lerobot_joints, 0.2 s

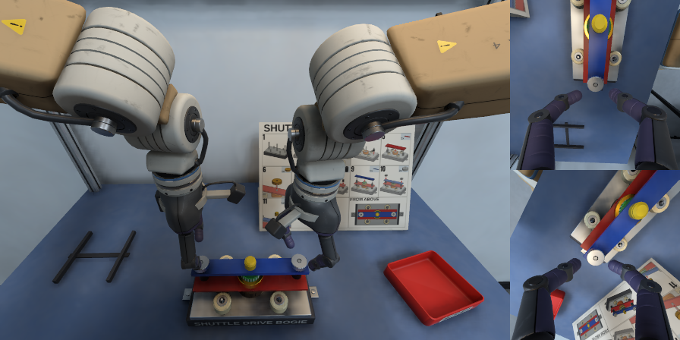R joints 128 6 -107 103 -69 32 150, 345 -85 156, 0 0 -100, 78 62 0, 37, tips 0 -27 146, 0 26 146. L joints 136 6 -116 106 -58 37 -163, 345 99 169, 0 0 -100, -99 -11 0, 37, tips 0 27 146, 0 -26 146. Torso joints 470. Base. Camera 112 0 506, 81 -1 -59, -1 -100 0
{"right_j1.pos": 127.7, "right_j2.pos": 5.6, "right_j3.pos": -107.1, "right_j4.pos": 102.9, "right_j5.pos": -68.8, "right_j6.pos": 31.8, "right_j7.pos": 149.6, "right_grip.pos": 29, "right_thumb_x.pos": 0.0, "right_thumb_y.pos": -27.5, "right_thumb_z.pos": 146.1, "right_index_x.pos": 0.0, "right_index_y.pos": 26.3, "right_index_z.pos": 146.4, "left_j1.pos": 136.2, "left_j2.pos": 6.3, "left_j3.pos": -116.0, "left_j4.pos": 106.2, "left_j5.pos": -57.6, "left_j6.pos": 36.7, "left_j7.pos": -163.3, "left_grip.pos": 29, "left_thumb_x.pos": 0.0, "left_thumb_y.pos": 27.3, "left_thumb_z.pos": 146.0, "left_index_x.pos": 0.0, "left_index_y.pos": -25.9, "left_index_z.pos": 146.1, "t1.pos": 470.3, "forward.pos": 0.0, "left.pos": 0.0, "turn_left.pos": 0.0}

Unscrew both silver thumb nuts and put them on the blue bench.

{"right_j1.pos": 127.7, "right_j2.pos": 5.5, "right_j3.pos": -107.1, "right_j4.pos": 102.9, "right_j5.pos": -68.8, "right_j6.pos": 31.8, "right_j7.pos": 149.6, "right_grip.pos": 30, "right_thumb_x.pos": 0.0, "right_thumb_y.pos": -27.8, "right_thumb_z.pos": 146.2, "right_index_x.pos": 0.0, "right_index_y.pos": 27.1, "right_index_z.pos": 146.4, "left_j1.pos": 135.2, "left_j2.pos": 6.1, "left_j3.pos": -116.7, "left_j4.pos": 106.9, "left_j5.pos": -56.6, "left_j6.pos": 35.1, "left_j7.pos": -166.1, "left_grip.pos": 30, "left_thumb_x.pos": 0.0, "left_thumb_y.pos": 27.6, "left_thumb_z.pos": 146.1, "left_index_x.pos": 0.0, "left_index_y.pos": -26.6, "left_index_z.pos": 146.2, "t1.pos": 470.3, "forward.pos": 0.2, "left.pos": 0.0, "turn_left.pos": 0.0}
